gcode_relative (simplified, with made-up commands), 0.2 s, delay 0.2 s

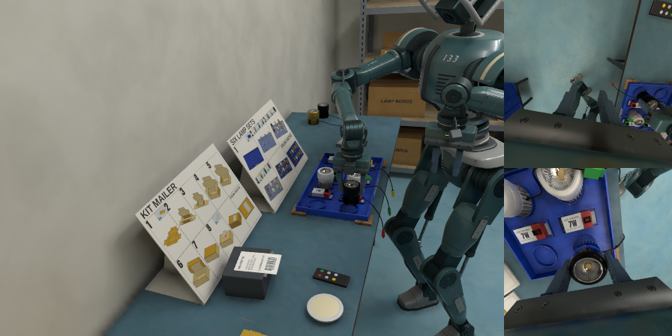R 452 86 890, 0 0 -100, -81 59 0, 58. L 310 335 1058, 0 0 -100, 70 -71 0, 39. Base. Camera 968 1135 1605, -16 -87 -47, -97 23 -10

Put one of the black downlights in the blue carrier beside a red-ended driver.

T1 G91 G1 X1.0 Y-0.6 Z-4.4 A0.0 B0.0 C0.0 S53.5
